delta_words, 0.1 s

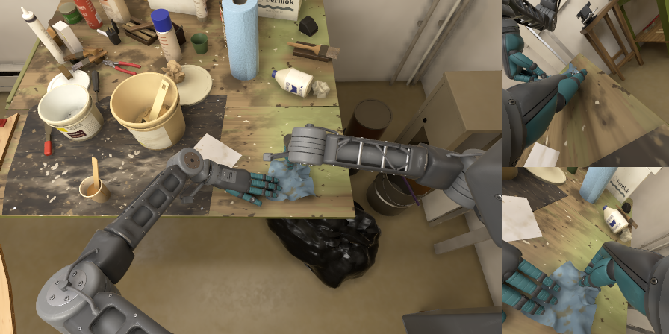R 83 740 386, 0 98 -18, 1 18 98, 0, tips 14 42 126, 17 53 126, 6 44 64, -10 42 56. L -47 820 332, 20 98 9, -98 19 10, 29, tips 56 -104 74, 26 -143 97, 4 -154 102, -17 -145 97. Base. Camera 1587, -3 89 46, 100 4 0

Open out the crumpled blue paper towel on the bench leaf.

R left 2 up 7 near 13 tipaway 8t503525490i505476489m500500499r500501499 L left 5 down 14 near 3 tipleft 5 close 15t500500500i500511511m501520517r500501501 B500500500
